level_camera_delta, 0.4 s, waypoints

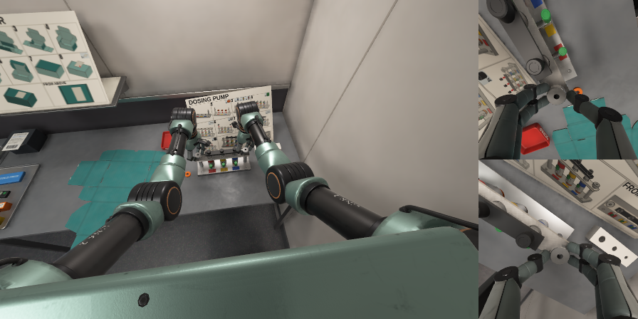R 28 686 495, 0 100 0, 70 0 72, 25, tips 0 -21 146, 12 21 147, -12 21 147. L -194 686 465, 0 100 0, -38 0 -93, 25, tips 0 21 146, 12 -22 147, -12 -21 147. Base. Head -7 57. Camera 806, 0 84 54, 100 0 0

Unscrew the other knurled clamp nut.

R500500499500458500482t500509497i500490498m500492498 L500501499500458500482t500491497i500508498m500509497 B500500500
